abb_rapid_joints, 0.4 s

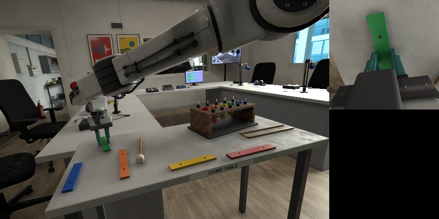R joints -36 73 90 34 -81 -76 11, 957 159 20, 0 0 -100, -16 -99 0, 29. Torso joints 438. Base. Camera 218 346 340, 77 -59 -25, -62 -78 -6
MoveAbsJ [-36.3,73.1,90.2,33.7,-80.7,-76.0,10.6], vmax, fine, tool0;
g_MoveTo 29.4;
Set_torso [437.6];
Set_base [0.0,0.0,0.0];

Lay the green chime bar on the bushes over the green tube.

MoveAbsJ [-41.6,77.9,92.2,55.1,-81.3,-81.4,-4.7], vmax, fine, tool0;
g_MoveTo 0.7;
Set_base [0.1,0.1,0.0];
